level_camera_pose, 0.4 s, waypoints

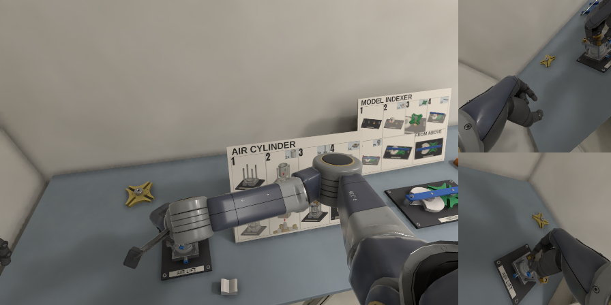R -152 545 279, 0 100 0, -68 0 74, 0, tips 15 36 123, 16 58 125, 6 44 70, -10 40 61, -21 39 56. L -428 440 161, 0 100 1, -4 1 -100, 12, tips 15 -28 124, 15 -66 125, 7 -44 74, -10 -40 66, -21 -39 60. Base. Head -18 42. Camera 672, 0 67 74, 100 0 0
R462636320500600500432500574000t500500500i500500500m500500500r500500500l500500500 L393610290500600501496501400012t500500500i500500500m500500500r500500500l500500500 B500500500 E500500

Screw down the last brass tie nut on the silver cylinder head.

R462636319500600500473500596000t503517494i503481493m500500495r500501496l500500497 L393610290500600500495500400012m499500500l501500499 B500500499 E501500
